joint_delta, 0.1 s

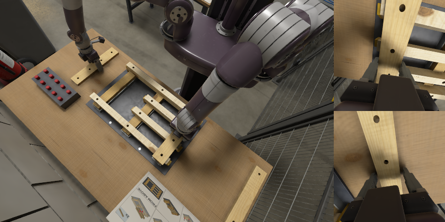R joints 63 65 4 93 1 18 -51, 256 -567 16, 0 0 -100, -21 -98 0, 74. L joints -25 34 29 96 0 21 14, 403 29 101, 0 0 -100, -20 -98 0, 57. Torso joints 790. Base. Camera 582 7 768, -34 -11 -93, -47 88 7

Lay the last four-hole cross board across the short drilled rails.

R499500501501499500501460 L499502499498498503502490 B500500500
